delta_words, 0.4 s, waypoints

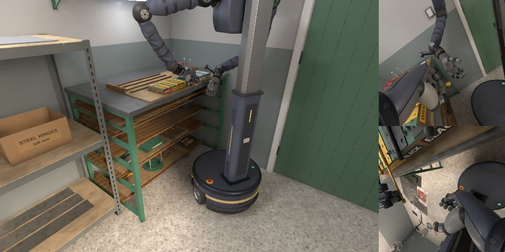R 146 446 1381, -13 3 -99, -39 92 8, 45, tips 15 17 124, 21 77 125, 4 77 125, -12 78 122, -27 80 109. L 35 406 1362, 31 93 18, -61 34 -71, 0, tips 18 -37 106, 19 -50 108, 7 -45 63, -10 -43 56, -22 -42 51. Base. Camera 1314, 1 46 89, 100 -1 0

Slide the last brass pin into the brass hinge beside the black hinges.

R open 1t500499500i500501500m500500500r500500500l500500500 L left 3 away 1t501493497i502510491m500500500r500500500l500500500 B500500500
